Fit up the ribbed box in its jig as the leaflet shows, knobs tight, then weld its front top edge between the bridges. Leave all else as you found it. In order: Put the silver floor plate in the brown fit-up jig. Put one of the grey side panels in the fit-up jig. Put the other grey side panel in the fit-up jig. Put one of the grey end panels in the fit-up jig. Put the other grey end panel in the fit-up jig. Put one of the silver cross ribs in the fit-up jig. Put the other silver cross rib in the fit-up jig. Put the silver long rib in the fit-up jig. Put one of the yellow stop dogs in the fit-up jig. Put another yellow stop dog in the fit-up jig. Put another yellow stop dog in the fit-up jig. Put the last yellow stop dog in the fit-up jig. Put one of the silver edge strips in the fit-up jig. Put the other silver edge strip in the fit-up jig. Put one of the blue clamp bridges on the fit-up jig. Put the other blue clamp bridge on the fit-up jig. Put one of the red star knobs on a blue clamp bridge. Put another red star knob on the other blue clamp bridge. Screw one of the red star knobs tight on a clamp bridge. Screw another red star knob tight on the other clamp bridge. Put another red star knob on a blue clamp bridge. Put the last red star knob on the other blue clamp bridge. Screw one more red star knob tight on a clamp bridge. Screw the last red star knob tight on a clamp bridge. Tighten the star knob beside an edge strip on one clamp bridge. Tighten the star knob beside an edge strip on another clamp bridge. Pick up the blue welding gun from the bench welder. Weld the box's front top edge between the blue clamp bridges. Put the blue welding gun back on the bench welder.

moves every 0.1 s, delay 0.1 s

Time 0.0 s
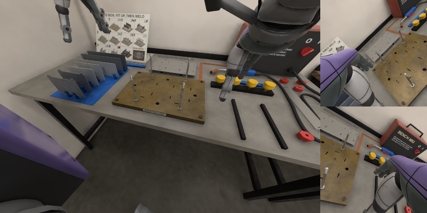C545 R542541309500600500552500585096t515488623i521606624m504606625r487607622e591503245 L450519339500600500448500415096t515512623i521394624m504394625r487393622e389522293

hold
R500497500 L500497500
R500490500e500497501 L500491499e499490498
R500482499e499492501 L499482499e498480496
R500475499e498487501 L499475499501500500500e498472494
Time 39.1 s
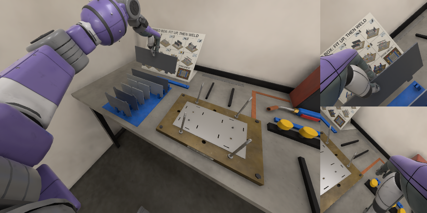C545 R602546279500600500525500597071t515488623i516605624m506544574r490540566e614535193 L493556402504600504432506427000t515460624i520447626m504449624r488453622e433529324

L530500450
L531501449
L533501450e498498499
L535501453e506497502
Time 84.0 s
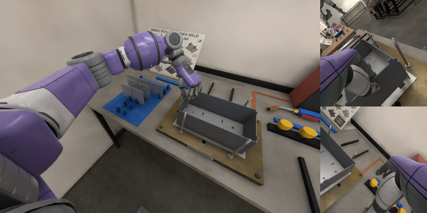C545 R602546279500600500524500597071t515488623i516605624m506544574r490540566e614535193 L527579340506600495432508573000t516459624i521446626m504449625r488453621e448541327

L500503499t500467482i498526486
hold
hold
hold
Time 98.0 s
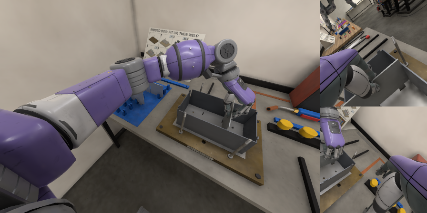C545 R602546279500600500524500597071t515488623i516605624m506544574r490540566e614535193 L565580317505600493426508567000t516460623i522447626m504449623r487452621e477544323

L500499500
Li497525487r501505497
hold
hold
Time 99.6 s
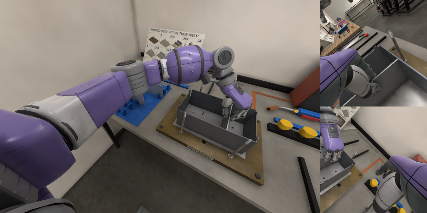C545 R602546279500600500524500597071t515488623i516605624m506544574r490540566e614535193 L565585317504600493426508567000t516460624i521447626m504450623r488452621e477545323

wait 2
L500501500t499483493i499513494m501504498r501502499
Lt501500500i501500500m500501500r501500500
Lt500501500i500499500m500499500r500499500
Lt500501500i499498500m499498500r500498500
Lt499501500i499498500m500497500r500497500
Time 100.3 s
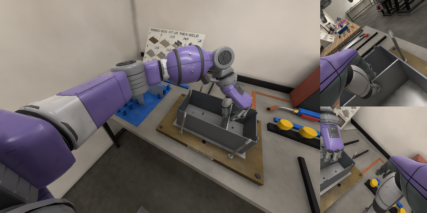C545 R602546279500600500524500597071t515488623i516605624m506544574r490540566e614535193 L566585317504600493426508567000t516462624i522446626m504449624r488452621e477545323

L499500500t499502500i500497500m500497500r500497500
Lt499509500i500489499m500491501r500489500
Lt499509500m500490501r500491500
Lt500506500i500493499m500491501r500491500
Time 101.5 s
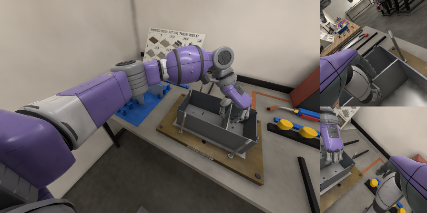C545 R602546279500600500524500597071t515488623i516605624m506544574r490540566e614535193 L565585317504600493426508567021t515471624i521435625m504435625r488434622e477545323

L500479500
L498472501500496500500
L493464503500489500500
L481467509500484500500e468482509
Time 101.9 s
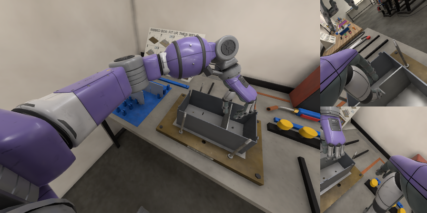C545 R602546279500600500524500597071t515488623i516605624m506544574r490540566e614535193 L565576317504600493425508566021t515471624i521435625m504435625r488434622e476541323

L465481516500482500500e453488510
L454493522500482500500e442496507
L451498523500483500500e443498503
L450498524500482500500
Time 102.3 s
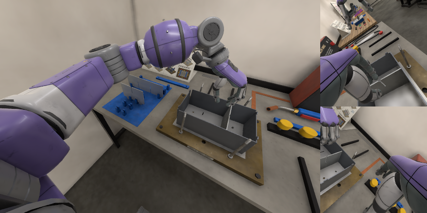C545 R602547279500600500524500597071t515488623i516605624m506544574r490540566e614535193 L553567323506600495411508546021t515471624i521435625m504435625r488434622e459536327

L450499523500482501500
L449498524500482501500
L449498524500482501500
L450499523500483501500
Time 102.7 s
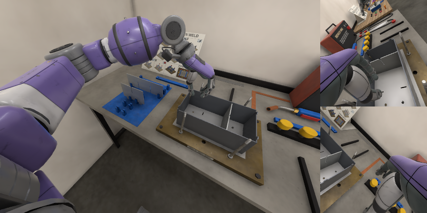C545 R602546279500600500524500597071t515488623i516605624m506544574r490540566e614535193 L532566333507600497403507521021t515471624i521435625m504435625r488434622e436536325

L450498524500482500500e455494482
L450499524500482500500e458492480
L450498524500482501500
L450499523500482501500
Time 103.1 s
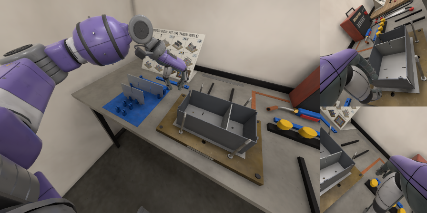C545 R602547280500600500524500597071t515488623i516605624m506544574r490540566e614535193 L511566343507600499400507496021t515471624i521435625m504435625r488434622e416534318

L450498523500482501500
L451499522500483501500
L449498524500482501500
L450498524500482501500
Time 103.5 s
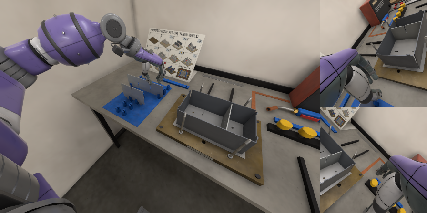C545 R602547280500600500524500597071t515488623i516605624m506544574r490540566e614535193 L491565352506600501405506471021t515471624i521435625m504435625r488434622e403533308

L451498523500482501500
L454502522500482501500
L459510519501482501500
L469524515501481501500
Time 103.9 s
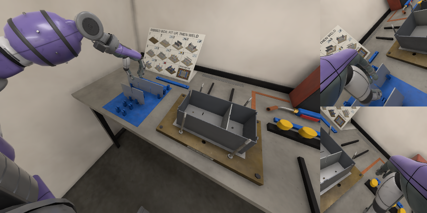C545 R602547280500600500524500597071t515488623i516605624m506544574r490540566e614535193 L471565362505600502415506447021t515471624i521435625m504435625r488434622e394531299

L485538507500482500500
L496542502500486500500
L500536500
L500525500
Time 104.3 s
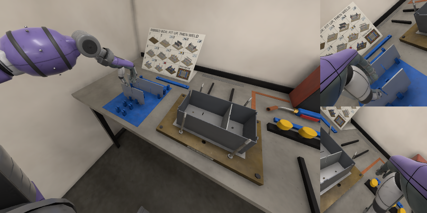C545 R602547280500600500524500597071t515488623i516605624m506544574r490540566e614535193 L462578366504600503431505428021t515471624i521435625m504435625r488434622e390531295

L500518499
L500511499
hold
L500501500
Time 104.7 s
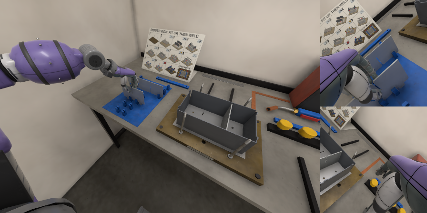C545 R602547280500600500524500597071t515488623i516605624m506544574r490540566e614535193 L462586366504600504432506427021t515471624i521435625m504435625r488434622e390531295

hold
L500500500500499500500
hold
hold
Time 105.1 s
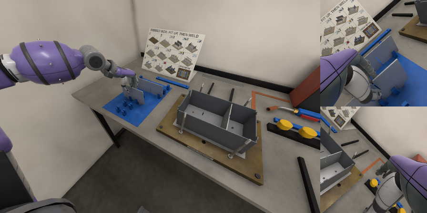C545 R602547280500600500524500597071t515488623i516605624m506544574r490540566e614535193 L462587366504600504432506426021t515471624i521435625m504435625r488434622e390531295

hold
Lt500495500i500504500m500505500r500506500
hold
Lm500505500r500506500
Lt500496500i500504500m500505500r500506500
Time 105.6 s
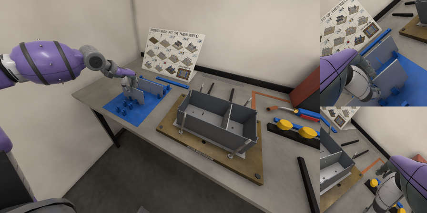C545 R602547280500600500524500597071t515488623i516605624m506544574r490540566e614535193 L462587366504600504433506426013t515467624i521438625m504439625r488440622e390531295

Lt500497500i500504500m500505500r500506500
Lt500497500i500504500m500505500r500506500
Lt500496500i500504500m500505500r500505499
Lt500496500i500504500m500505500
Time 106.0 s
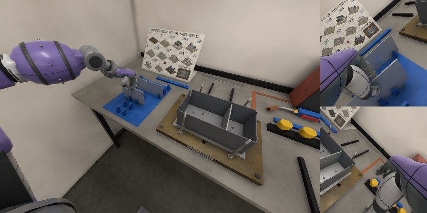C545 R602547280500600500524500597071t515488623i516605624m506544574r490540566e614535193 L462587366504600504433506426005t515464624i521443625m504445625r488446622e390531295

Lt500496500i500504500
Lt500501500
Lt501487495i499507497m501504498r500503500
Lt503473488i498514494m501507496
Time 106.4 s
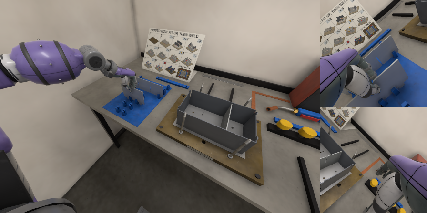C545 R602547280500600500524500597071t515488623i516605624m506544574r490540566e614535193 L462587366504600504433506426001t515463625i521446626m504449626r488449621e390531295

Lt505463480i498519490m501510494
L500500500t504466481
Li499520490m501512494r501505498
Lr501505497
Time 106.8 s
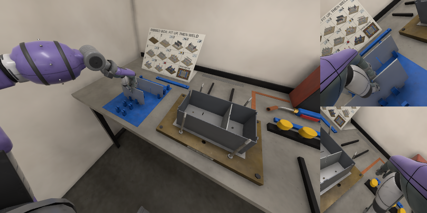C545 R602547280500600500524500597071t515488623i516605624m506544574r490540566e614535193 L462587366504600504433506426000t516458623i522446625m505449625r488451622e390531295

L500497500t503467482m499512493
L500491500
L500482500
L500475500
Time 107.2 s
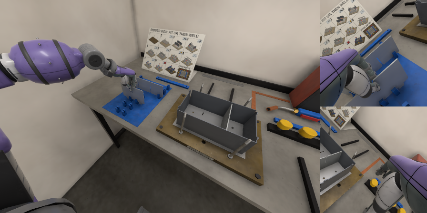C545 R602547279500600500524500597071t515488623i516605624m506544574r490540566e614535192 L462585366504600504432505426000t516459623i521446625m504449625r488452621e390531295

L501466500500504500500m502511494r500503499
L501456500500511500500
L507453497500516500500
L516458493500519500500
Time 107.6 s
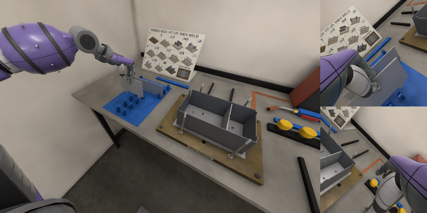C545 R602547280500600500524500597071t515488623i516605624m506544574r490540566e614535193 L462570366504600504426506433000t518459624i521446625m508449625r488453620e390530295

L530471487499520500500
Re501500500 L541479483500520500500t501467482m497512493e518501521
L547486480500520499500
L549486479500520499500
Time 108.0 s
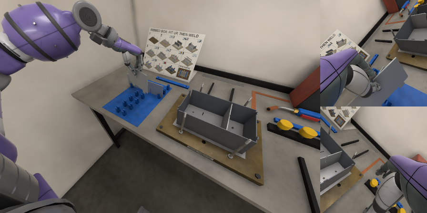C545 R602547279500600500524500597071t515488623i516605624m506544574r490540566e614534192 L475559360505600503410506456000t517459624i521446625m505450625r488453620e396530302

L550488477499520500500m502509495r501503499
L550488478499520500500
L549488479500520499500
L550487478500520499500t501467482m500510494e536497523
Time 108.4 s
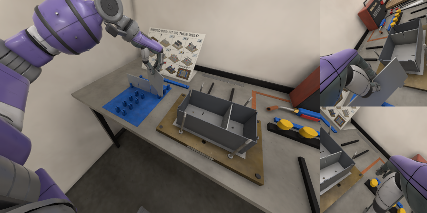C545 R602546279500600500525500597071t515488623i516605624m506544574r490540566e614534193 L496554351506600500401506484000t517459624i521446625m506450625r488453621e407531312

L549487478500520499500e540495522
Re500502501 L549487479499520499500e544495521
L548489479499520500500e547495519
L549488478500520500500
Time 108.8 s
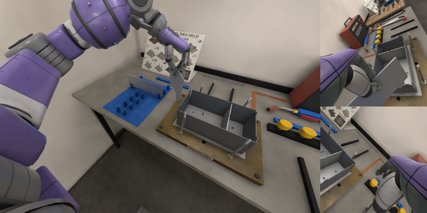C545 R602547279500600500524500597071t515488623i516605624m506544574r490540566e614534192 L516549342506600498401507513000t517459624i521446625m505450625r488454621e424530321

L550487478500520499500
L550487478500519499500
L546493480500519499500t499467482
L538502483500520500500
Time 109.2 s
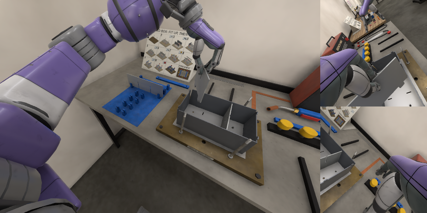C545 R602546279500600500525500597071t515488623i516605624m506544574r490540566e614535193 L537544333506600496409507540000t517459624i521446625m505450625r488454621e446527327

L527518488500520500500e535506499
L514535494500519499500e522516499
L504539498500515499500e509519499
L500529499499508500500
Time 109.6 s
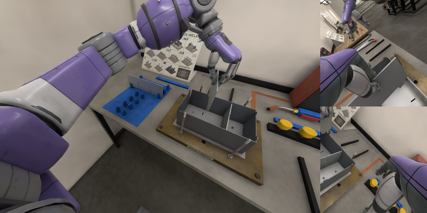C545 R602547280500600500524500597071t515488623i516605624m506544574r490540566e614535193 L546555329505600494423508564000t517459624i521446625m505450625r488454621e461530327

L500514500500502500500
hold
hold
hold
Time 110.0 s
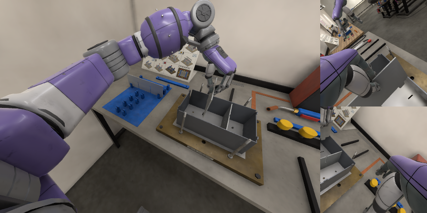C545 R602547279500600500524500597071t515488623i516605624m506544574r490540566e614535193 L546560328505600494426508567000t517459624i521446625m505450625r488454621e462534327

L499499500500505499500
L499501501500508499500
L500505501500507499500
L500508500
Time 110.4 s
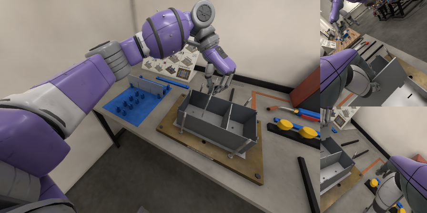C545 R602547279500600500524500597071t515488623i516605624m506544574r490540566e614535193 L546561329505600493431508572000t517459624i521446625m505450625r488454621e463535327

L500512500t498468482
L499516500
L499521500
L500524500
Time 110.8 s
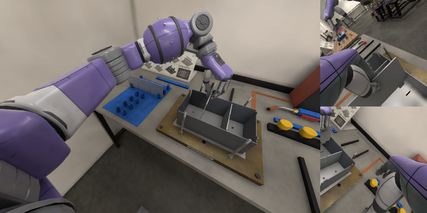C545 R602547279500600500524500597071t515488623i516605624m506544574r490540566e614535193 L546567329506600493432509573000t517459623i521446625m505450625r488453621e464538327

L500524500
L500523500e497508499
L500518499
L500512500
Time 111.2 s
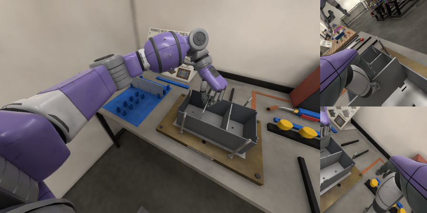C545 R602547280500600500524500597071t515488623i516605624m506544574r490540566e614535193 L546577329506600493432509573000t517459623i521446625m505450625r488453621e463543326

L499506500
hold
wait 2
L501501499
L502503499t497468482
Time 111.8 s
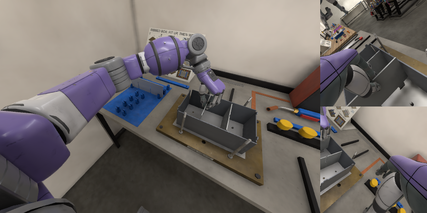C545 R602547280500600500524500597071t515488623i516605624m506544574r490540566e614535193 L546580329506600493432509573000t517459623i521446625m505450625r488453621e462544326

L501502499501500499500
L500500500
L499499500500500500500
L500499500
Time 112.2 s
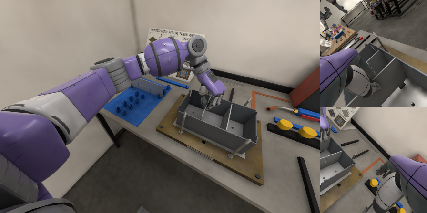C545 R602547280500600500524500597071t515488623i516605624m506544574r490540566e614535193 L546581329507600494432509573000t517459623i521446625m505450625r488453621e462545326

hold
hold
hold
L499499501501499500500
hold
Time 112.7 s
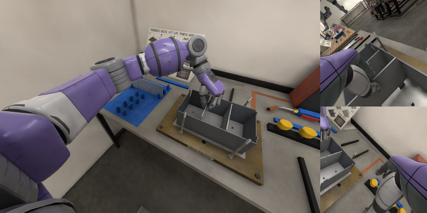C545 R602547280500600500524500597071t515488623i516605624m506544574r490540566e614535193 L546581329506600494432509573000t517459623i521446625m505450625r488453621e462545326

hold
hold
L500500499499500499500
Lt496468482
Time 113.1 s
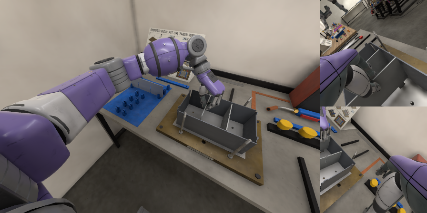C545 R602547280500600500524500597071t515488623i516605624m506544574r490540566e614535193 L546581329506600495432508572000t517459623i521446625m505450625r488453621e462545326

hold
hold
hold
L501500500500501501500
